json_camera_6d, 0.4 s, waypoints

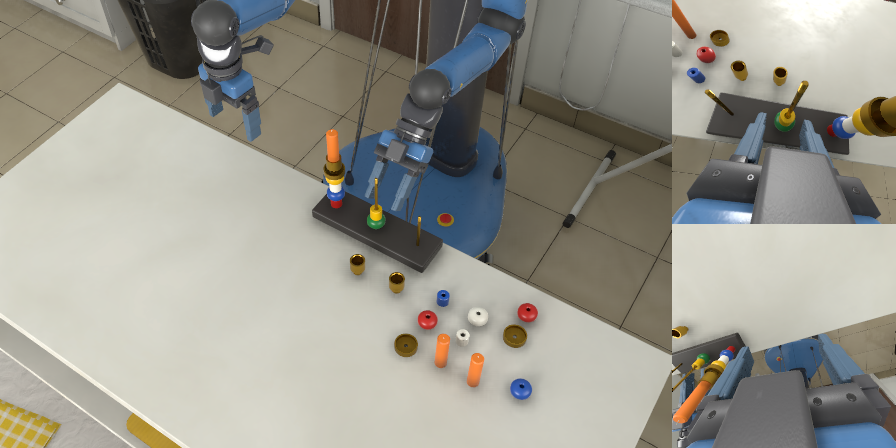R -193 -197 1463, 4 62 78, -74 -50 44, 94. L 93 -50 1486, -37 91 20, -82 -42 38, 50. Camera 1217, -4 -62 -78
{"right": {"position": [-0.193, -0.197, 1.463], "rotation": [-0.667, 0.599, -0.443, -0.744, -0.503, 0.440], "gripper": 0.094}, "left": {"position": [0.093, -0.050, 1.486], "rotation": [-0.431, 0.021, -0.902, -0.824, -0.418, 0.384], "gripper": 0.050}}

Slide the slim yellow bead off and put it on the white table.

{"right": {"position": [-0.193, -0.197, 1.463], "rotation": [-0.667, 0.599, -0.443, -0.744, -0.503, 0.440], "gripper": 0.094}, "left": {"position": [0.078, -0.027, 1.485], "rotation": [-0.431, 0.021, -0.902, -0.823, -0.420, 0.383], "gripper": 0.050}}
